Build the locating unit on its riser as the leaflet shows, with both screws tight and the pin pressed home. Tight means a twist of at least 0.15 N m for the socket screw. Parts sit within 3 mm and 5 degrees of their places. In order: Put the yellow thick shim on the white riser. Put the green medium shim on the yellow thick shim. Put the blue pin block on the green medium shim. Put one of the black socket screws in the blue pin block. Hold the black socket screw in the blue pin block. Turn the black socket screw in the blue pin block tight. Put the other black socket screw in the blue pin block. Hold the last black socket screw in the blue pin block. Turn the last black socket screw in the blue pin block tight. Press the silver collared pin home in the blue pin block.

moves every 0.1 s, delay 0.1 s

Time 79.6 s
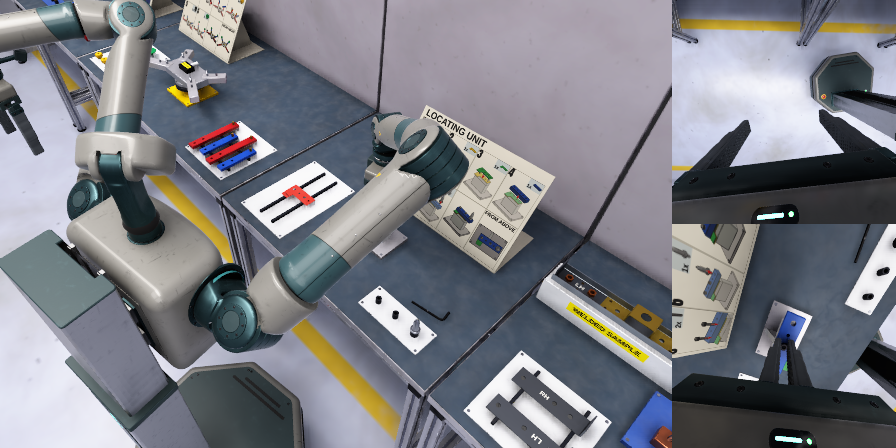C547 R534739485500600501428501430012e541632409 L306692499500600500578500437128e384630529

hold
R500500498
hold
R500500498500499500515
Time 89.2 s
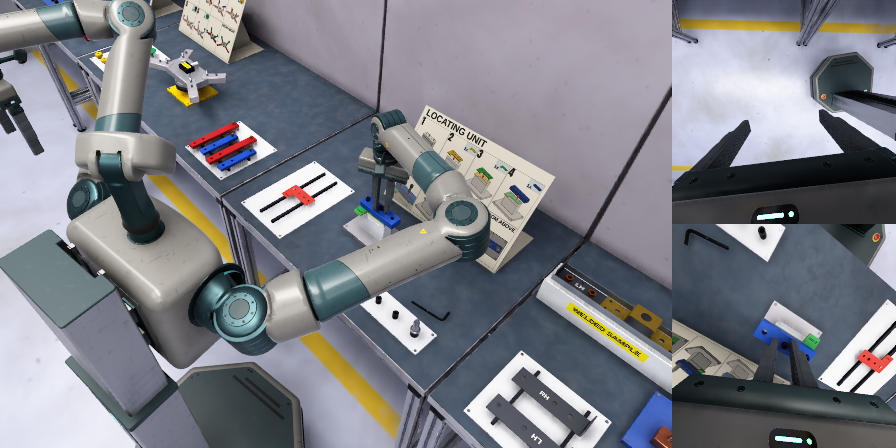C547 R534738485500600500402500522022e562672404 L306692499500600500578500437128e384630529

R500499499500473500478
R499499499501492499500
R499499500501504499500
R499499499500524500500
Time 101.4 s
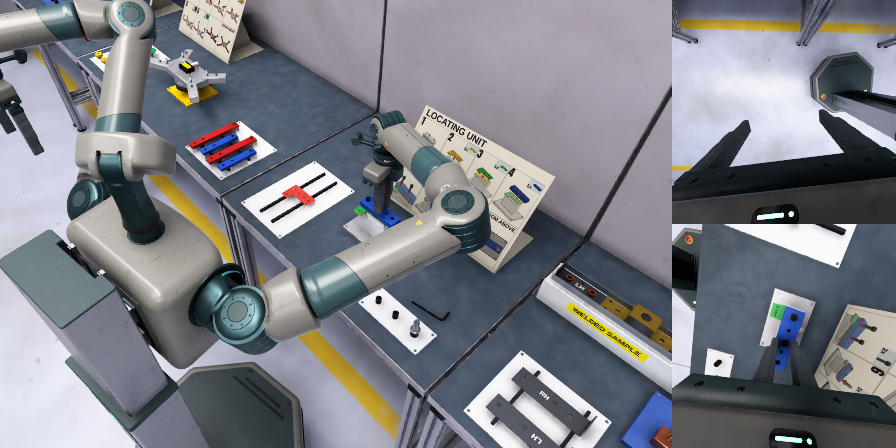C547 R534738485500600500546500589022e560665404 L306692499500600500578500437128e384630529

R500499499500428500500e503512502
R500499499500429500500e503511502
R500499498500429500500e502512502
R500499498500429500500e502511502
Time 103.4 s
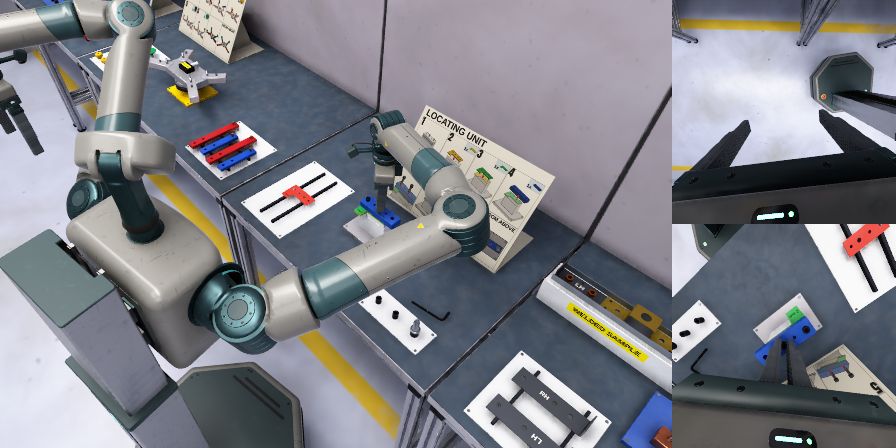C547 R533739485500600501528499596011e560665404 L306692499500600499578500437128e384630529

R502500496499573500500e496489501
R502500496499572500500e496488502
R501500496499572500500e495488502
R501500496499573500500e495487503
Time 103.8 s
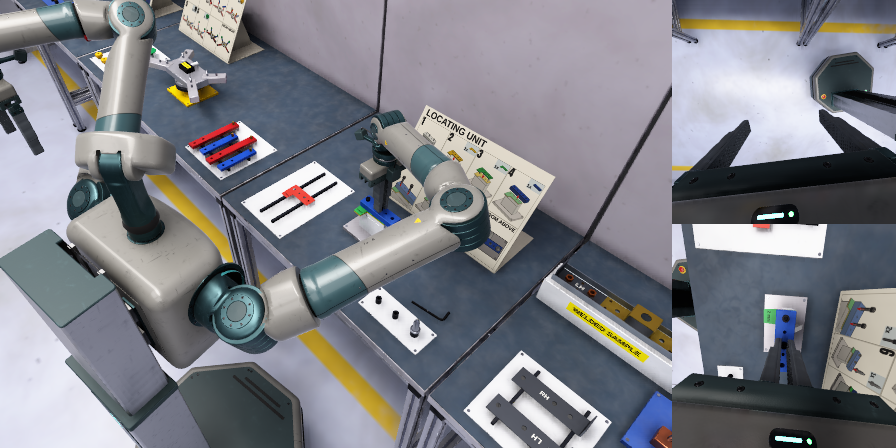C547 R533739485499600501591500542011e559661404 L306692499500600499578500437128e384630529

R501500496499573500500e494487503
R500500497499573500500e494486503
R501500498499573500500e493486503
R502499499499573500500e493485503
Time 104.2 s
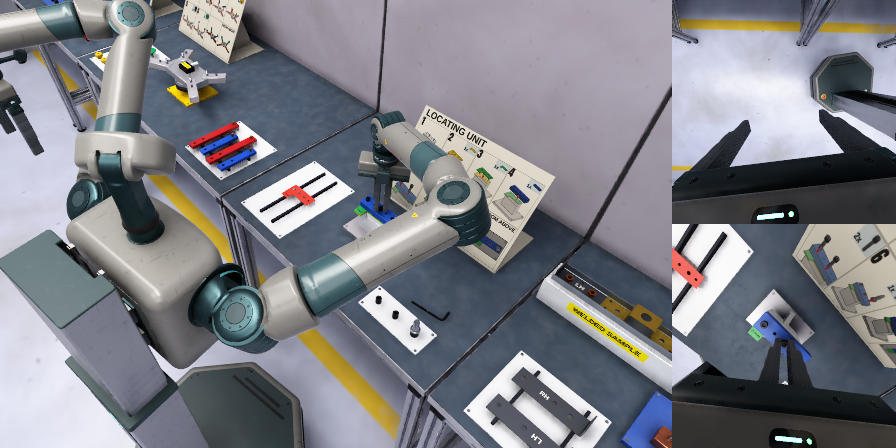C547 R533739485499600500591501459011e557657404 L306692499500600500578500437128e384630529

R502499499500573500500
R502499498500574499500
R502499497499573499500
R501499497499573499500e489482505
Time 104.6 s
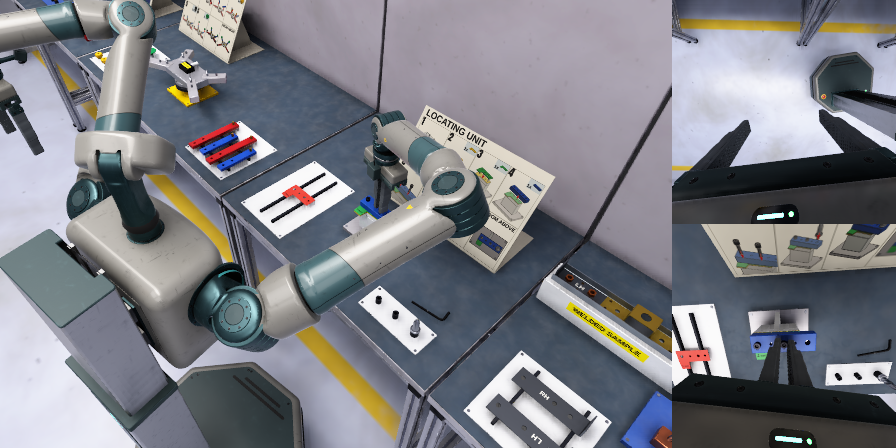C547 R533739485499600501530501404012e555652404 L306692499500600499578500437128e384630529

R501499497499573500500e488481506
R500499497499573500500e487480506
R500499497499573500500e486480507
R500499498499568500500
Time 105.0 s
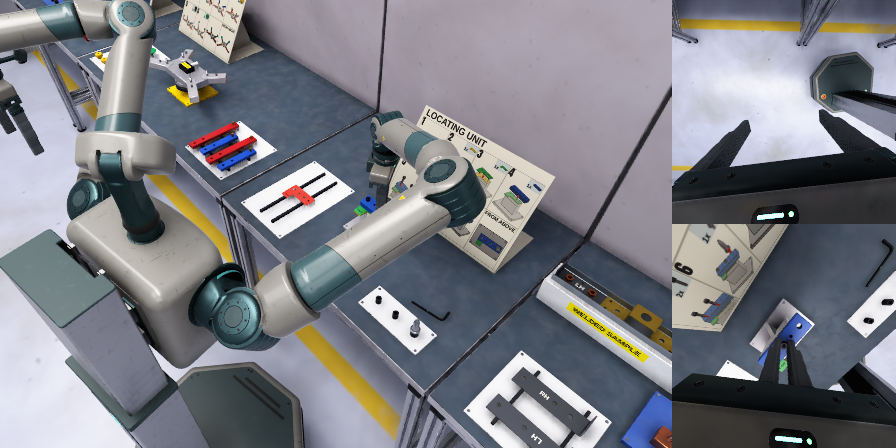C547 R534739485500600501448501415012e551645405 L306692499500600500578500437128e384630529

R499499498500547500500
R499499498500524500500
hold
hold
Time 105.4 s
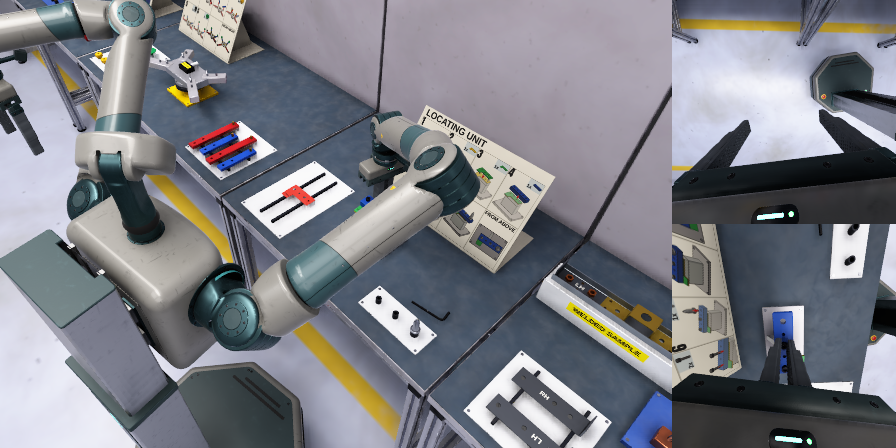C547 R534739485500600500412500452011e548641406 L306692499500600500578500437128e384630529

hold
R500499498500500500515
R500499498500500500513
hold
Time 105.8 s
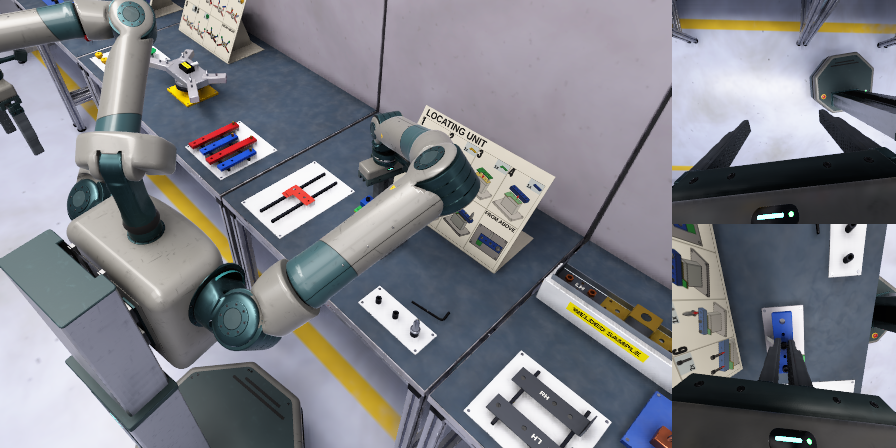C547 R534739485500600500412500452024e548641406 L306692499500600500578500437128e384630529

hold
R500497498500498500500
R501487492500494500500
R503478481500487500500
R507479463500478500500
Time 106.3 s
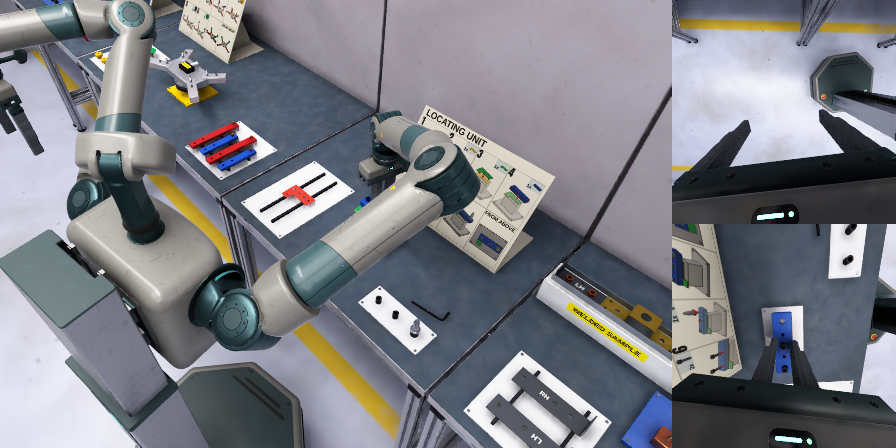C547 R534737484500600500414500449024e549640403 L306692499500600499578500437128e384630529

R511488446500469500500
R514500435500462501500
R514506431500457501510e529531432
R514510430500453500500e527537430
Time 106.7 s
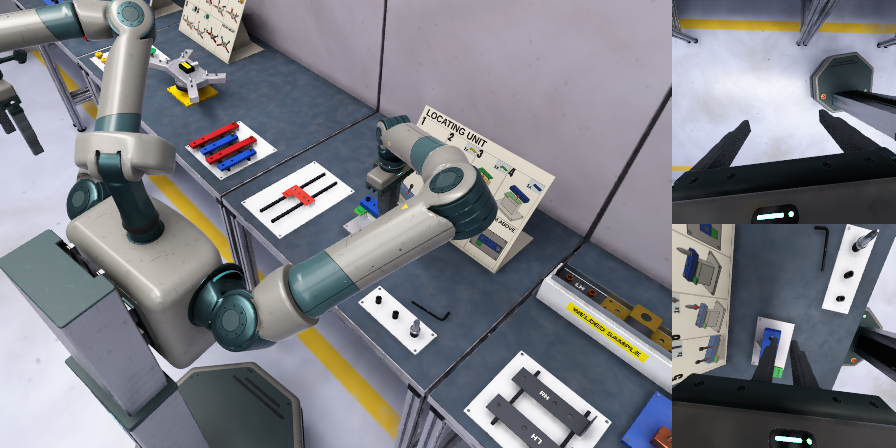C547 R537733466500600501438501421029e556644382 L306692499500600499578500437128e384630529

R513511429500451500500e521538429
R514512430499450500500
R513512432499450500500
R514512432499452499500
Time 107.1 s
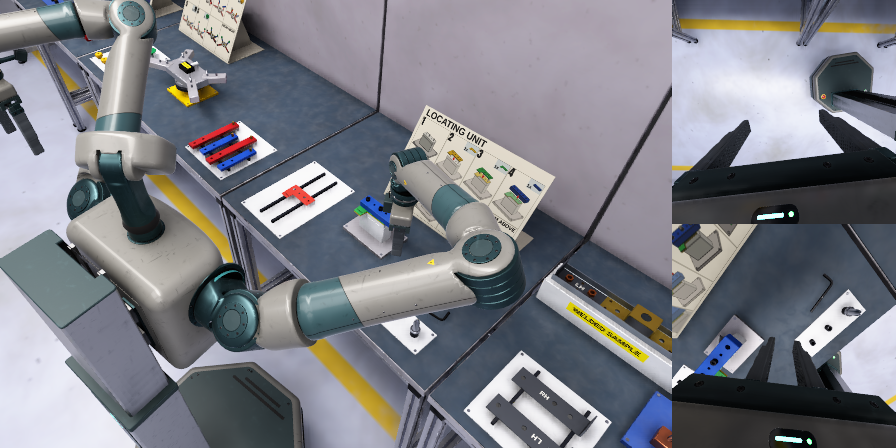C547 R542737442500600501492501400034e562657357 L306692499500600500578500437128e384630530

R514512431499454500500
R514513431499459500500e494551428
R513513433499464500500e488550432
R511512442499473500500
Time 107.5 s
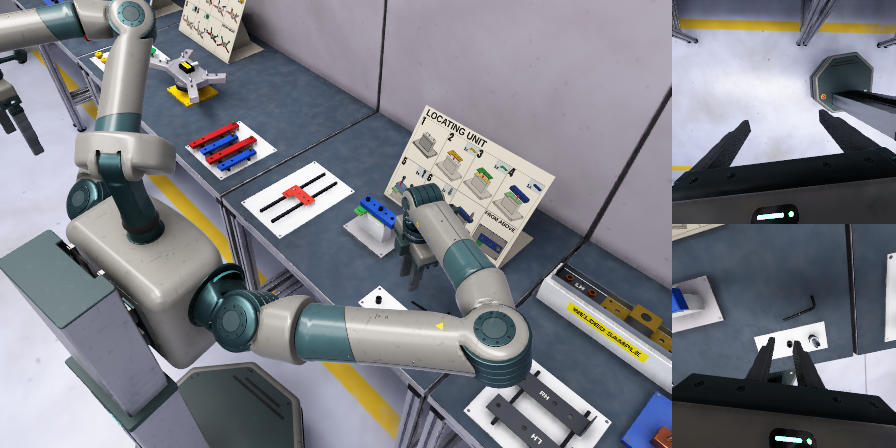C547 R547742419499600501544501410034e561674332 L306692499500600500578500437128e384630529

R509508454499481499500
R505504473499489499500
R503501488
R500500497
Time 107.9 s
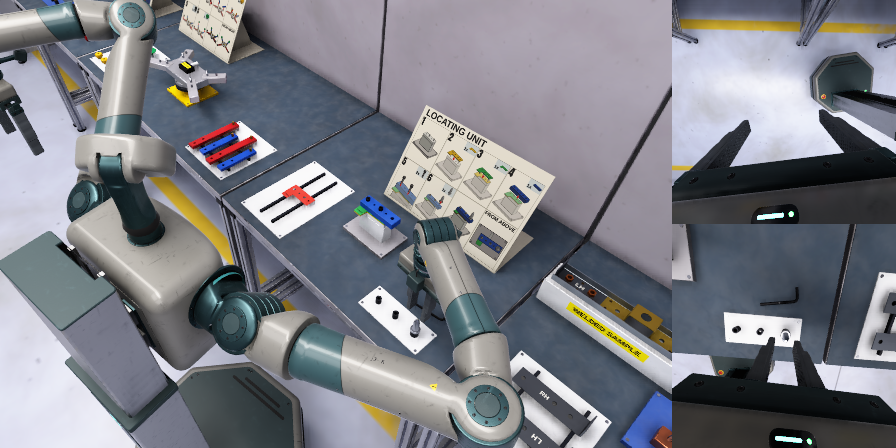C547 R551745405500600501563501422034e557683320 L307691498500600500578500437128e384630529

hold
hold
R499508500
R499517501
